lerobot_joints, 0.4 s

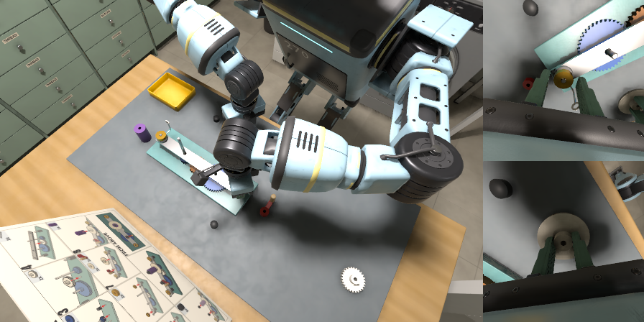R joints 142 12 -113 112 -76 66 22, 398 -10 27, 0 0 -100, -95 32 0, 26. L joints 129 27 -95 88 -82 89 -153, 555 123 81, 0 0 -100, -56 -83 0, 42. Torso joints 362. Base. Camera 713 291 676, -32 -32 -89, -70 72 0
{"right_j1.pos": 141.7, "right_j2.pos": 11.9, "right_j3.pos": -113.0, "right_j4.pos": 112.2, "right_j5.pos": -76.0, "right_j6.pos": 66.2, "right_j7.pos": 21.9, "right_grip.pos": 24, "left_j1.pos": 129.0, "left_j2.pos": 26.9, "left_j3.pos": -94.9, "left_j4.pos": 87.9, "left_j5.pos": -82.0, "left_j6.pos": 89.4, "left_j7.pos": -153.3, "left_grip.pos": 38, "t1.pos": 362.2, "forward.pos": 0.0, "left.pos": 0.0, "turn_left.pos": 0.0}

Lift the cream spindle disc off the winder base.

{"right_j1.pos": 141.7, "right_j2.pos": 12.2, "right_j3.pos": -112.9, "right_j4.pos": 112.6, "right_j5.pos": -76.3, "right_j6.pos": 65.8, "right_j7.pos": 22.0, "right_grip.pos": 38, "left_j1.pos": 129.1, "left_j2.pos": 26.9, "left_j3.pos": -94.8, "left_j4.pos": 87.9, "left_j5.pos": -82.0, "left_j6.pos": 89.4, "left_j7.pos": -153.3, "left_grip.pos": 38, "t1.pos": 362.1, "forward.pos": 0.0, "left.pos": 0.1, "turn_left.pos": 0.0}
